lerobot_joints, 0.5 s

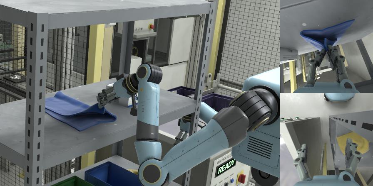R joints 27 0 81 0 -108 0, 516 -241 1100, 0 0 -100, 0 100 0, 104. L joints 33 32 130 26 -108 4, 520 352 1453, 78 10 -62, 8 96 27, 4. Torso joints 747. Camera -530 1491 2004, 58 -75 -31, -77 -64 10
{"right_j1.pos": 27.3, "right_j2.pos": 0.0, "right_j3.pos": 80.8, "right_j4.pos": -0.1, "right_j5.pos": -108.2, "right_j6.pos": 0.0, "right_grip.pos": 100, "left_j1.pos": 33.4, "left_j2.pos": 32.2, "left_j3.pos": 129.6, "left_j4.pos": 26.0, "left_j5.pos": -108.2, "left_j6.pos": 3.9, "left_grip.pos": 4, "t1.pos": 746.8}

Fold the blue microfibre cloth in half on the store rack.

{"right_j1.pos": 27.3, "right_j2.pos": 0.0, "right_j3.pos": 80.8, "right_j4.pos": 0.0, "right_j5.pos": -108.2, "right_j6.pos": 0.0, "right_grip.pos": 100, "left_j1.pos": 40.5, "left_j2.pos": 33.8, "left_j3.pos": 124.2, "left_j4.pos": 31.4, "left_j5.pos": -107.2, "left_j6.pos": 4.3, "left_grip.pos": 0, "t1.pos": 746.7}
